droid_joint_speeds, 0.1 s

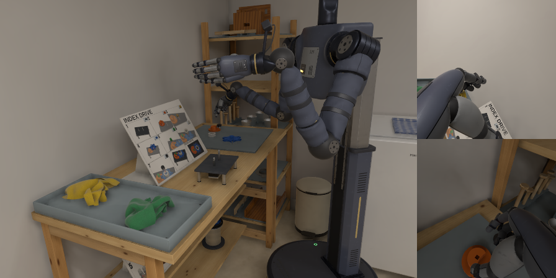R joints -1 12 50 108 -2 -71 58, 369 -635 964, 49 -5 -87, -9 -100 0, 41, tips 15 9 125, 15 85 126, 6 43 74, -10 40 66, -21 39 60. L joints 24 13 10 130 43 -73 79, 551 179 1308, 45 -89 -9, -89 -46 5, 96, tips 15 12 123, 21 -106 124, 4 -106 125, -13 -107 122, -28 -104 102. Torso joints 828. Base. Camera 750 1164 1375, -17 -94 -30, -98 19 -5

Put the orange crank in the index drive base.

[0.02, 0.00, -0.05, -0.19, -0.10, 0.08, 0.03, 0.58, 0.000, 0.000, 0.000, 0.000, 0.000, 0.000, 0.000, 0.000, 0.000, 0.000, 0.000, 0.000, 0.000, 0.000, 0.000, 0.01, 0.00, 0.00, -0.02, 0.01, 0.01, -0.01, 0.00, 0.000, 0.000, 0.000, 0.000, 0.000, 0.000, 0.000, 0.000, 0.000, 0.000, 0.000, 0.000, 0.000, 0.000, 0.000, -0.001, 0.000, 0.000, 0.00]
